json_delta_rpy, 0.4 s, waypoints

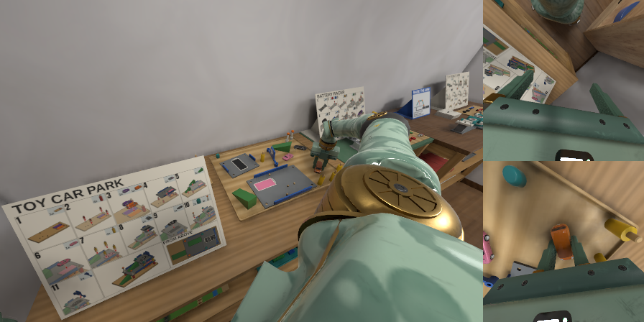R 191 -787 22, -1 0 -100, -98 -18 1, 28. L 386 138 263, -1 -1 -100, -1 100 -1, 110. Base. Head -54 39. Camera 142 -70 543, 46 -63 -62, -81 -59 0

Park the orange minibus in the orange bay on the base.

{"right": {"position": {"x": 8.2, "y": 8.1, "z": 21.7}, "rotation": {"roll": 0.0, "pitch": 0.0, "yaw": 1.0}, "grip": 0.17}, "left": {"position": {"x": 0.1, "y": 0.2, "z": -0.1}}, "base": {"forward": 0.2, "left": 0.1, "turn_left": 0.0}}
